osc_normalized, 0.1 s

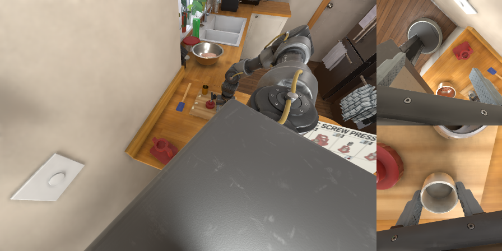R 289 -628 951, -1 0 -100, -84 -54 1, 56. L 309 88 1511, 0 0 -100, 74 -67 0, 110. Base. Head -49 57. Camera 96 -53 1626, 36 -41 -84, -75 -66 0

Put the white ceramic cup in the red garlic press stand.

[0.000, 0.007, 0.036, 0.000, 0.000, 0.000, 0.05, 0.000, 0.000, 0.000, 0.000, 0.000, 0.000, -1.00, 0.000, 0.000, 0.000, 0.000, 0.000]
